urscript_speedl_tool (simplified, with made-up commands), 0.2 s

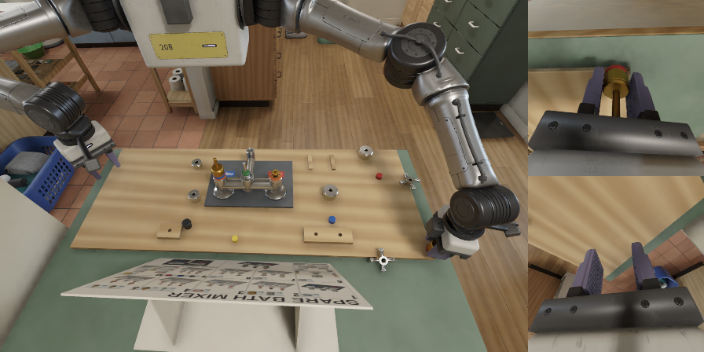R -414 466 417, 0 100 0, -68 0 -73, 40. L 376 596 251, 0 100 0, -26 0 -96, 31. Base. Camera 1485, -4 78 62, 100 5 0

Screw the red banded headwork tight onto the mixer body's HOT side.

right: speedl(in_tool([0.000, 0.000, 0.000, 0.00, 0.00, 0.00]), a=5)
right: rq_move(147)
left: speedl(in_tool([-0.001, -0.002, -0.067, 0.00, 0.00, 0.00]), a=5)
left: rq_move(182)
set_base([0.000, 0.000, 0.00])
